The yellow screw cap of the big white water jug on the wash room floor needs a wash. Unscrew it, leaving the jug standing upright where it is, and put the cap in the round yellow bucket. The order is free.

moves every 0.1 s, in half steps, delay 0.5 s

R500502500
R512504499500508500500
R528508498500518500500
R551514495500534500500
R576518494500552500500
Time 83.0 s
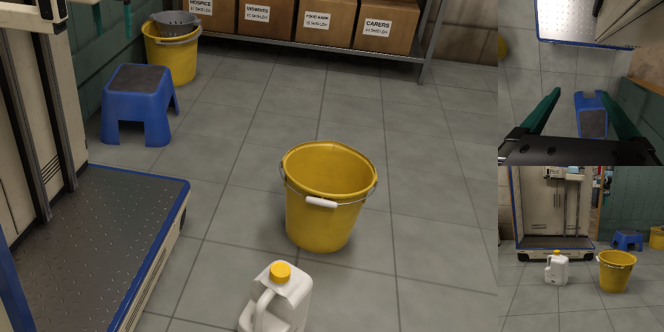C535 R408620584500600501402500519080e411467574

R598522493500570500500
R614526492502584501500
R621528491501592503500
R623526492499596502500
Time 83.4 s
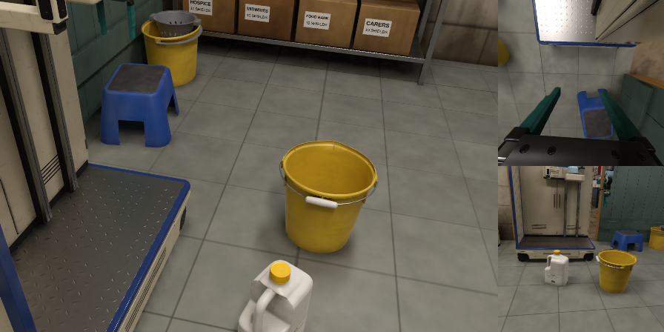C535 R412621584500600501404500529080e416468575

R623528487500596500500e604526458
R624528481500594500500e608528449
R622528471500594500500e596526446
R617526462500594500500
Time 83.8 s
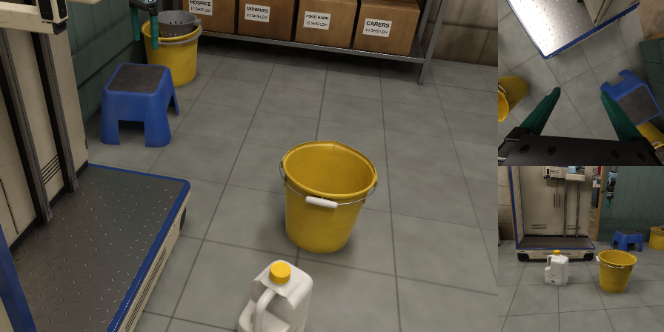C535 R435625582500600501435499576080e445473573

R615528453500594500500
R612526445500594500500
R604526434500594500500
R601526426500594500500
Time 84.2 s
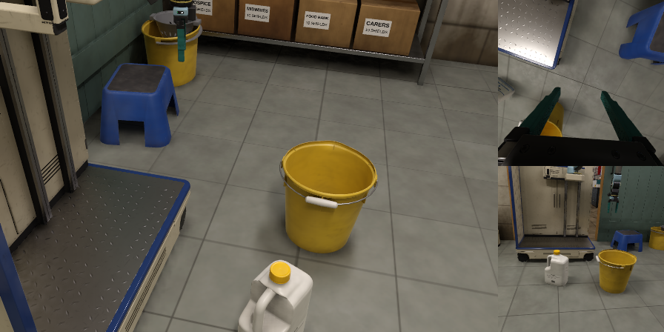C535 R465631578500600501511499599080e474480561

R595526421500594500500
R589524414500594500500
R585524409500594500500
R582524406500594500500
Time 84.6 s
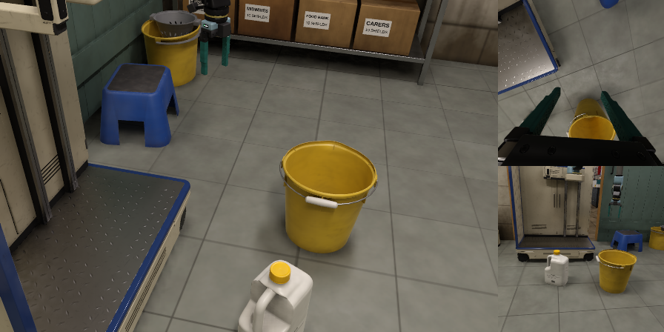C535 R489637565500600501574500567080e490485548

R576524401500594500500
R569526396500594500500
R560526391498594499500
R551526387498594499500
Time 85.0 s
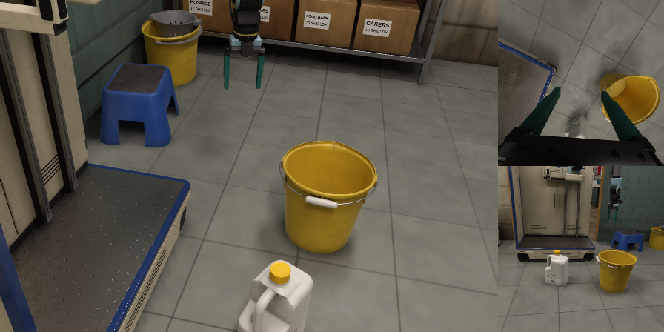C535 R507641549500600501600500510080e500489535

R544526384500594500500
R535526379500594500500
R522526378500594500500
R511526377500594500500
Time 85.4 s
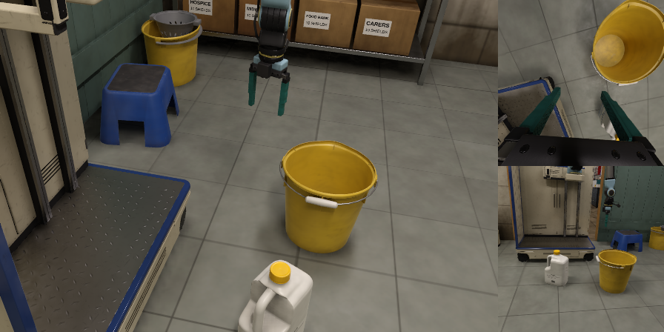C535 R524647523500600501575501434080e511496508

R504524374500594500500
R497524375499594502500
R492526377499594502500e482524397
R492528377500594500500e475528393
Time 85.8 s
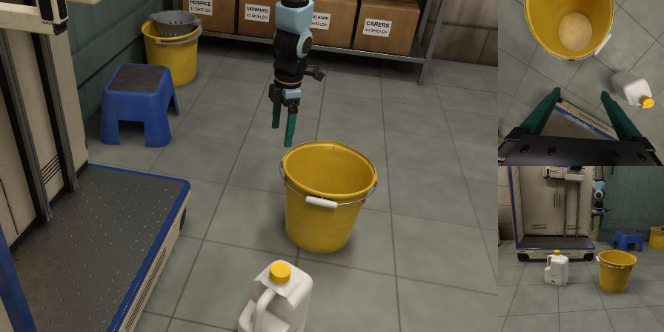C535 R532652497500600501513501401080e514501487

R492532377500594500500e468534394
R490540380499594502500e465542402
R491548387499594502500e463554410
R492558395497594501500e466562427
